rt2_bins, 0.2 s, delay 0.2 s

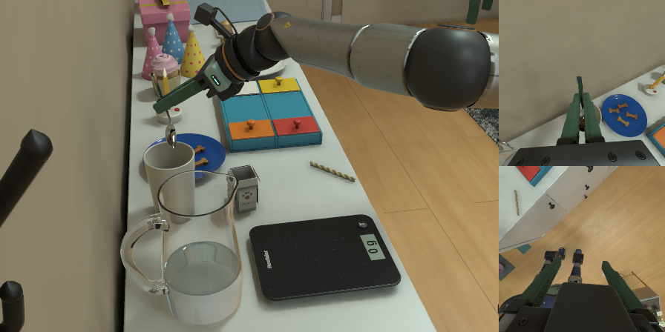R 388 -151 273, 0 0 -100, 0 -100 0, 80. L 698 421 228, 76 31 -58, 37 -93 0, 6. Camera 100 989 679, 49 -65 -58, -81 -59 -1

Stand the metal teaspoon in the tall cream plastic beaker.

0 128 128 128 128 128 128 0 131 129 127 128 128 128 237
